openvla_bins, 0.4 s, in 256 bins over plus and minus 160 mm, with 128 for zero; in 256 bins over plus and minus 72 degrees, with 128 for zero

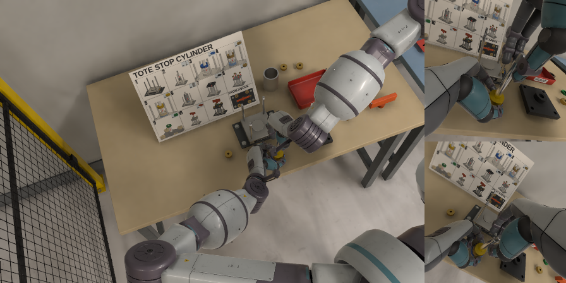R 223 -6 1337, 11 46 88, -34 -81 47, 26, tips 22 35 153, 33 81 155, 9 81 154. L 229 46 1429, 72 -12 69, 54 72 -44, 21, tips 21 -29 153, 22 -85 155, 9 -56 79. Base. Camera 1350, -12 -45 -89

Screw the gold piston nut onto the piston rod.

128 128 127 138 163 198 57 128 128 128 128 128 128 128 128 128 128 128 128 128 128 128 15 128 128 128 128 128 128 128 128 128 128 128 128
